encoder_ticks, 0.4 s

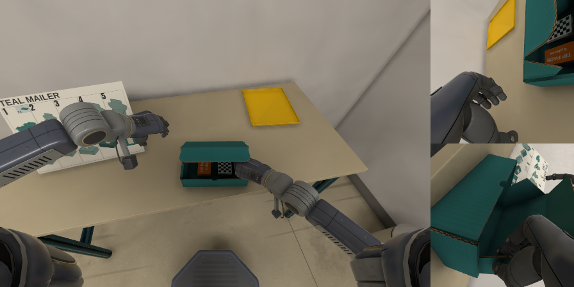R joints 93 44 -127 119 22 -18 -60, 451 -102 961, 90 -1 -43, 3 100 3, 0, tips 14 34 123, 21 45 124, 4 47 122, -12 54 120, -27 49 110. L joints 69 86 -91 119 65 -52 -3, 473 205 1048, 32 22 -92, -62 79 -2, 51, tips 15 -14 124, 21 -80 126, 4 -80 125, -13 -80 122, -28 -83 109. Torso joints 636. Base. Head 0 52. Camera 106 0 1490, 62 0 -79, 0 -100 0
3103,2550,605,3401,2296,1841,1366,0,14,34,123,21,45,124,4,47,122,-12,54,120,-27,49,110,2837,3028,1012,3399,2786,1460,2019,51,15,-14,124,21,-80,126,4,-80,125,-13,-80,122,-28,-83,109,636,0,0,2048,2048,2639

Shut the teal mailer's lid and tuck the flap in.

3101,2550,603,3392,2299,1841,1364,0,20,64,110,18,24,112,5,43,120,-12,54,120,-27,49,110,2546,3078,1085,3049,3025,1235,2224,70,15,-2,125,21,-91,126,4,-91,126,-13,-92,122,-27,-92,108,639,0,0,2048,2048,2639
